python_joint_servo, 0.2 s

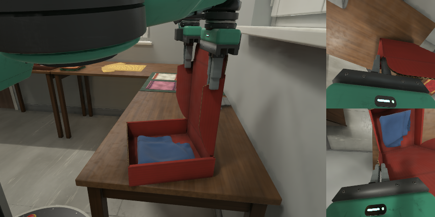R joints 90 28 -82 86 -91 98 56, 649 -122 276, 0 0 -100, -3 100 0, 6. L joints 97 29 -92 89 96 -92 64, 636 118 277, 0 0 -100, 7 -100 0, 6. Torso joints 654. Base. Camera 487 -577 404, 9 92 -39, 100 -9 2
right.servo_j([1.565, 0.495, -1.425, 1.506, -1.588, 1.709, 0.976])
right.gripper.move(0.006)
left.servo_j([1.688, 0.508, -1.601, 1.552, 1.667, -1.599, 1.116])
left.gripper.move(0.006)
torso.move(0.654)
base.move(0.000, 0.000, 0.000)

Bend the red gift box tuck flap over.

right.servo_j([1.567, 0.491, -1.419, 1.504, -1.582, 1.712, 1.100])
right.gripper.move(0.021)
left.servo_j([1.698, 0.506, -1.606, 1.554, 1.680, -1.589, 1.245])
left.gripper.move(0.005)
torso.move(0.650)
